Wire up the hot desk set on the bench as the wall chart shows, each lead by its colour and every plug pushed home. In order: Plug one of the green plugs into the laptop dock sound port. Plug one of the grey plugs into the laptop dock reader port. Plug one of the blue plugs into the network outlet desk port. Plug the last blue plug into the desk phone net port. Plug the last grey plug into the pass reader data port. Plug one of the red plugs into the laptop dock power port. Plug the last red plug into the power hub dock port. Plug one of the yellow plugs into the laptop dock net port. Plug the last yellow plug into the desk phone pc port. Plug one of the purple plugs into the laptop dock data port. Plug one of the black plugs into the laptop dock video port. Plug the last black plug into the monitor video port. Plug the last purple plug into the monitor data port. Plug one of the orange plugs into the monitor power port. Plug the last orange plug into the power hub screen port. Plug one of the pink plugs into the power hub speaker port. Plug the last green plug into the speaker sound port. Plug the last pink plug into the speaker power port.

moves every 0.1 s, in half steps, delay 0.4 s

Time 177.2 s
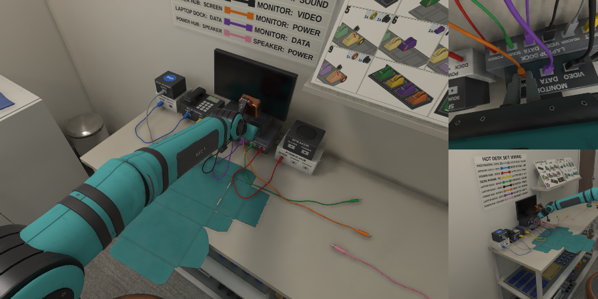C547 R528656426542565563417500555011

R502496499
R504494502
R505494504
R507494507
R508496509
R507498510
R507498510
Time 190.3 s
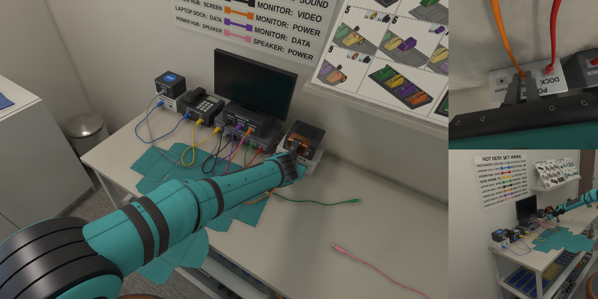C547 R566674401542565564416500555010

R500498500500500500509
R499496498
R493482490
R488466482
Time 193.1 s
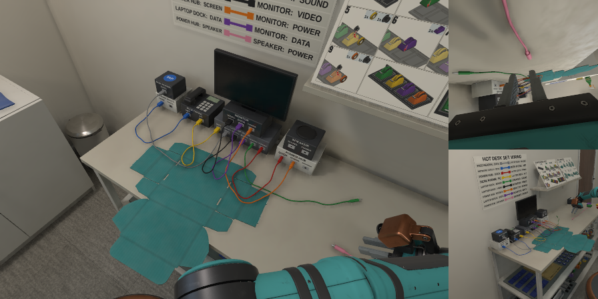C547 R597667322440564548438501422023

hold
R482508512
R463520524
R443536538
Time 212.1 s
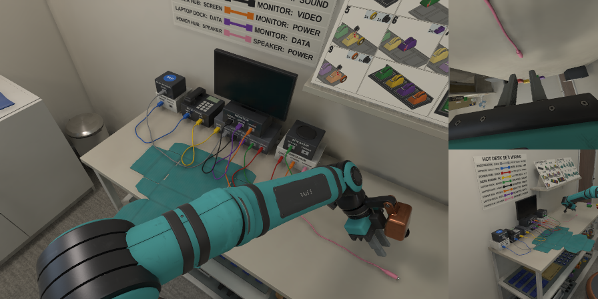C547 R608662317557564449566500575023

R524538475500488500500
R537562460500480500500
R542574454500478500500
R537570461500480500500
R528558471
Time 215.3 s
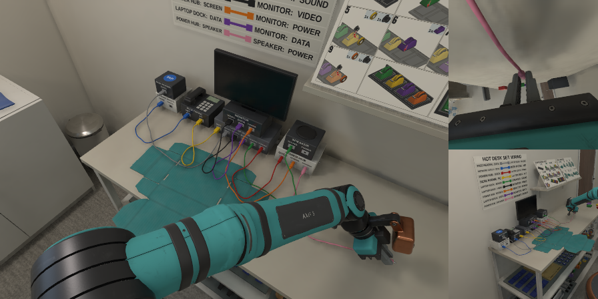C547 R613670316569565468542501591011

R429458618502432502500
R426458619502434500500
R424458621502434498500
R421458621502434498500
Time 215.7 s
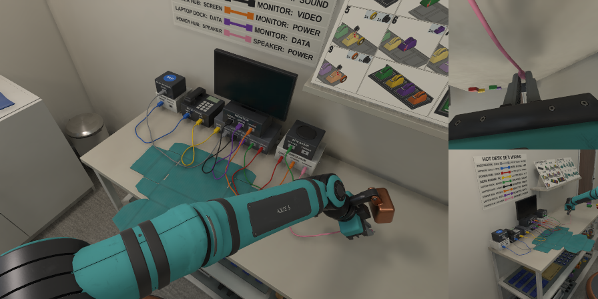C547 R601662337574567497503501600011

R418460622502432499500
R417460624503432497500
R416460626505432498500
R418466626507434497500
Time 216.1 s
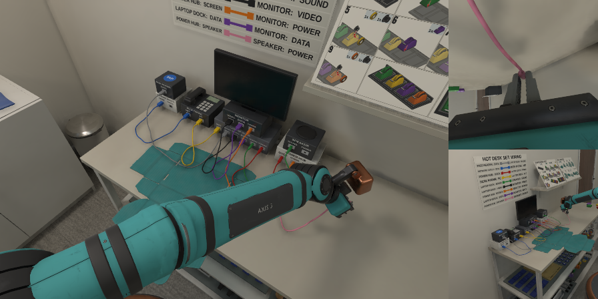C547 R591657353571567520472501596011

R422476622507438498500
R441496603506448497500
R464526576504466499500
R486546547503480500500
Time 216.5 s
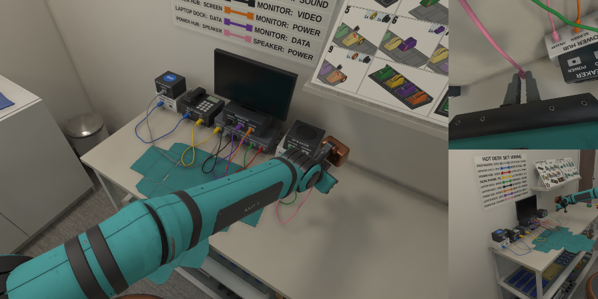C547 R577650375558566548436501577011

R499550526
R502536513
R501518504500500500500
hold
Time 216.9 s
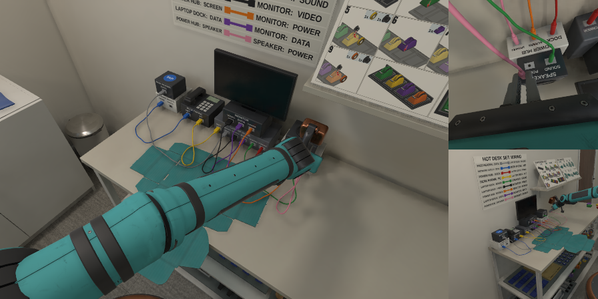C547 R569650390545564562419501558011

hold
hold
hold
hold
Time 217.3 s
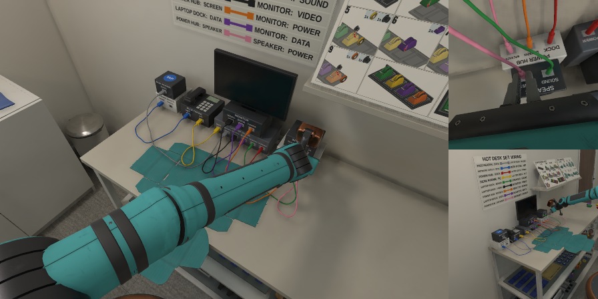C547 R569657393542564564417500555011

hold
hold
R500498500
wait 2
R500496500
R502496503
R506494508
R507496510
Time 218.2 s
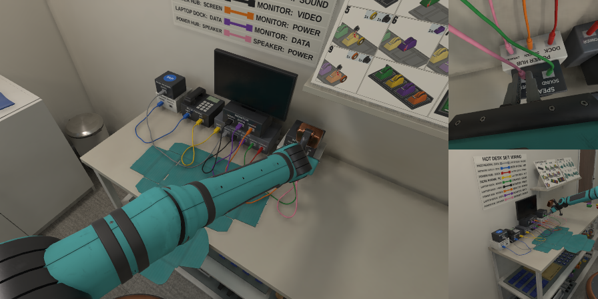C547 R569657393543564564417500555011

R508496512
R508498512
R508498512
R506496513
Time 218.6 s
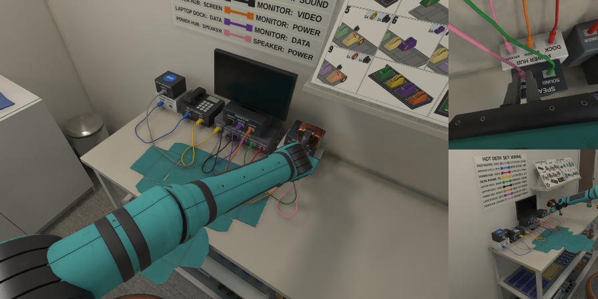C547 R570657394543564564417500555011

R509496513
R509496513
R509496513
R508496512
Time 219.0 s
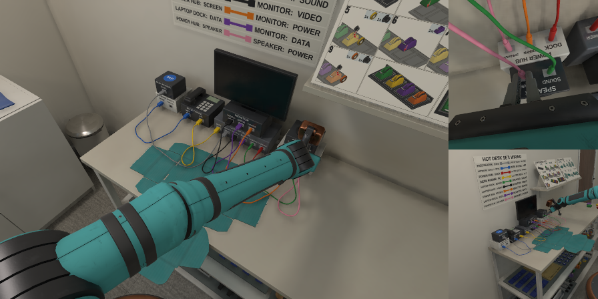C547 R571657396542564564417500555011

R508496512
R509496513
R499498498500500500500
R499498498502500499500
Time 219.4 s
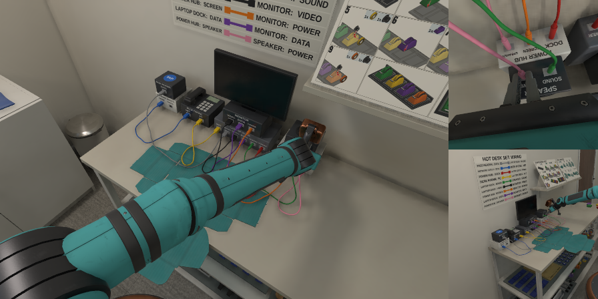C547 R572657398542565563417500555011

R499498498
hold
hold
hold
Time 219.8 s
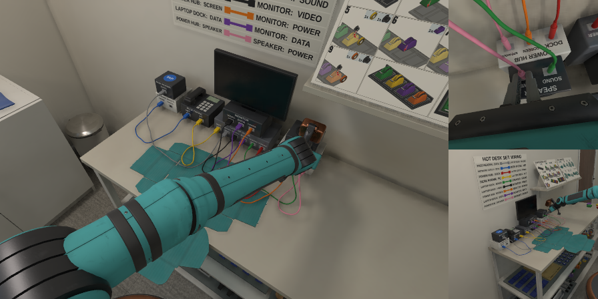C547 R572657398541565563417500555011

R500498500502500499514
R500498500501500497508
R499496498
R492482491
R483466482502500499500
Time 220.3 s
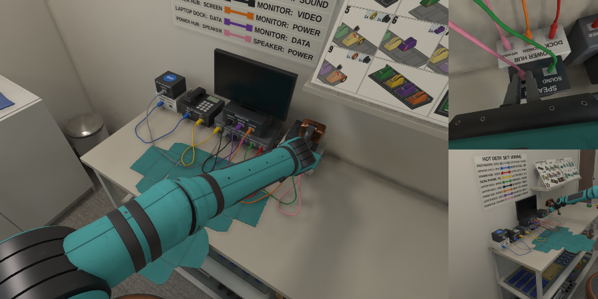C547 R572656398542565564417500555023

R458452470
R431446461503502498500
R393452458505502497500
R365462460507504496500
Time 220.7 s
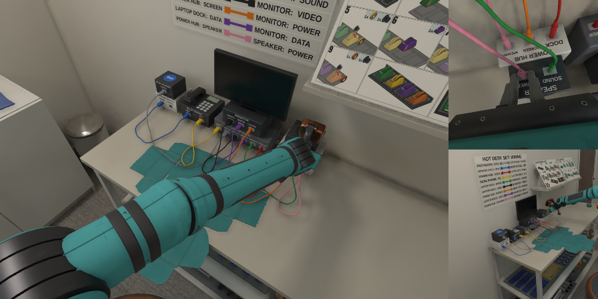C547 R571656397542565564417500555019

R346468461507504496500
R338470465507502496540
R338466466507502495540
R337464470507500495540
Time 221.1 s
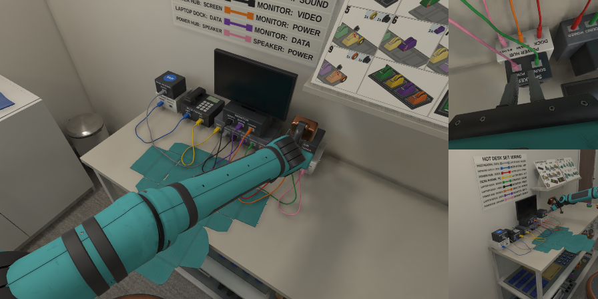C547 R557648391544562565417500556019

R337460470507500495540
R337456470507498495540
R338454468507498495540
R339454466507498495526
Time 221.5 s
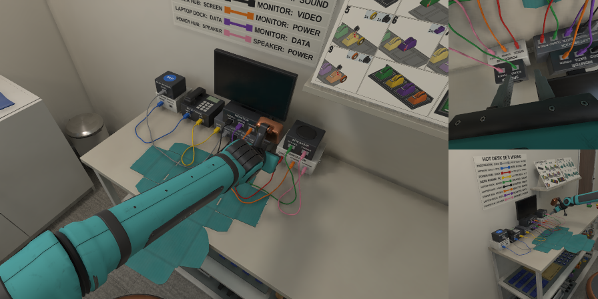C547 R535643386547559566418500557050

R339454466508498497500
R339454468509496496500
R343456470508496497500
R348458474507496495500
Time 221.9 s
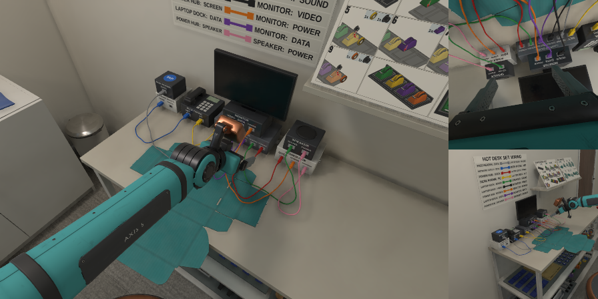C547 R509637381548555568418501557110

R358460473507498495500
R368464476507498496500
R387468480508498497500
R409474484
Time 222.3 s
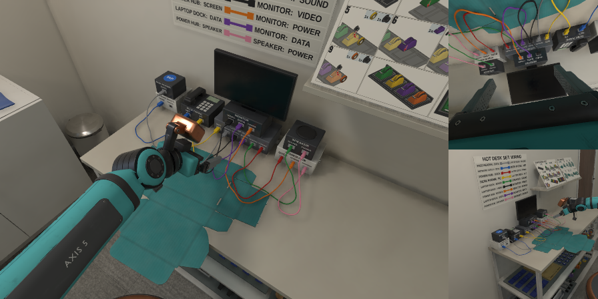C547 R481629376549550571417501556110

R440482490
hold
hold
R496498501
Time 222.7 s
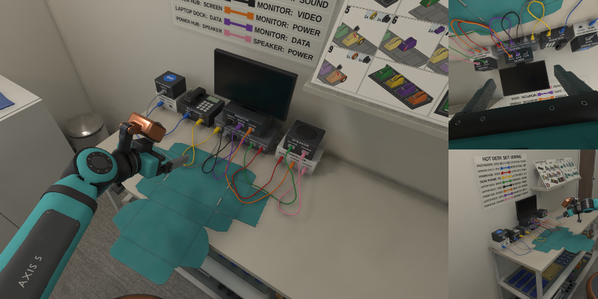C547 R463624372550546573417501556110

hold
hold
hold
hold
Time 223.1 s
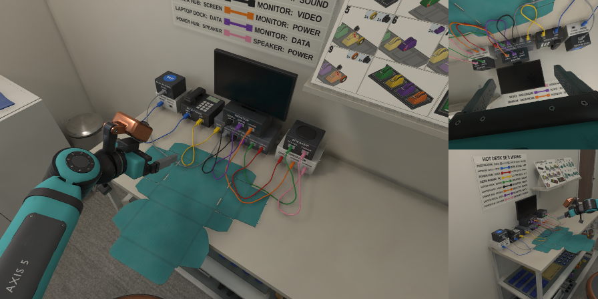C547 R458623371549546574417500555110

hold
R498500501
hold
hold
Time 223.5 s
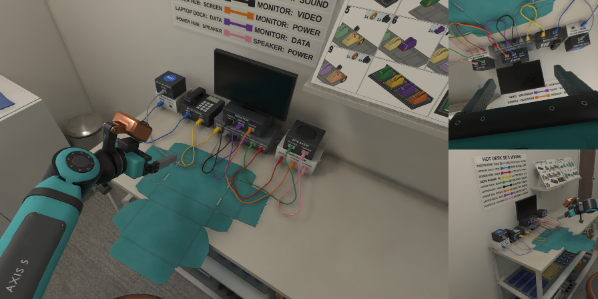C547 R458623371549546574417500555110

hold
hold
hold
hold
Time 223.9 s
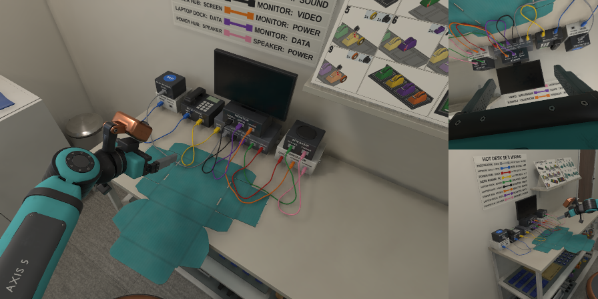C547 R458623371549546574417500555110

done
